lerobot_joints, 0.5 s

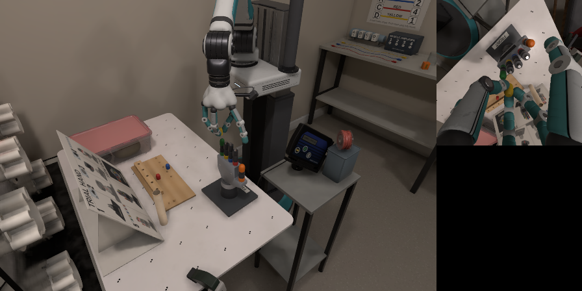R joints -51 24 98 0 55 47, 413 437 280, 4 5 -100, 100 7 5, 11, tips 0 -13 146, 89 -29 145, 8 10 146, -9 11 147, -90 -29 145. Torso joints 715. Base. Camera 730 1063 743, -35 -72 -60, -89 46 -3
{"j1.pos": -51.1, "j2.pos": 23.7, "j3.pos": 97.8, "j4.pos": -0.2, "j5.pos": 54.7, "j6.pos": 46.9, "grip.pos": 7, "thumb_x.pos": 0.0, "thumb_y.pos": -13.1, "thumb_z.pos": 145.9, "index_x.pos": 89.4, "index_y.pos": -29.2, "index_z.pos": 144.7, "middle_x.pos": 7.7, "middle_y.pos": 10.4, "middle_z.pos": 146.3, "ring_x.pos": -9.0, "ring_y.pos": 11.5, "ring_z.pos": 146.6, "little_x.pos": -89.6, "little_y.pos": -28.8, "little_z.pos": 145.2, "t1.pos": 715.0, "forward.pos": 0.0, "left.pos": 0.0, "turn_left.pos": 0.0}

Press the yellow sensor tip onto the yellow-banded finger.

{"j1.pos": -53.0, "j2.pos": 27.6, "j3.pos": 94.4, "j4.pos": -0.1, "j5.pos": 57.6, "j6.pos": 48.7, "grip.pos": 0, "thumb_x.pos": 0.0, "thumb_y.pos": 2.0, "thumb_z.pos": 136.6, "index_x.pos": 89.4, "index_y.pos": -29.2, "index_z.pos": 144.7, "middle_x.pos": -2.0, "middle_y.pos": -1.5, "middle_z.pos": 137.5, "ring_x.pos": -0.4, "ring_y.pos": -0.9, "ring_z.pos": 138.1, "little_x.pos": -89.3, "little_y.pos": -28.6, "little_z.pos": 145.4, "t1.pos": 715.0, "forward.pos": 0.0, "left.pos": 0.1, "turn_left.pos": 0.0}
